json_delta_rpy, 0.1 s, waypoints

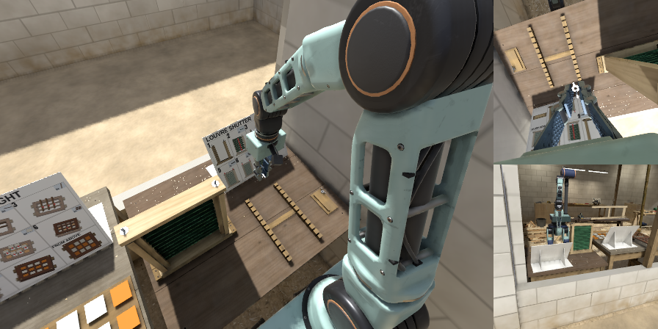R 433 -96 352, 0 -1 -100, -1 100 -1, 14. Base. Camera 112 182 948, 50 -34 -79, -54 -84 1

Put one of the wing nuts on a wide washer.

{"arm": {"position": {"x": 18.4, "y": 94.9, "z": 72.1}, "rotation": {"roll": 0.2, "pitch": -0.4, "yaw": 0.1}, "grip": 0.00}, "base": {"forward": -0.9, "left": -0.5, "turn_left": 0.0}}
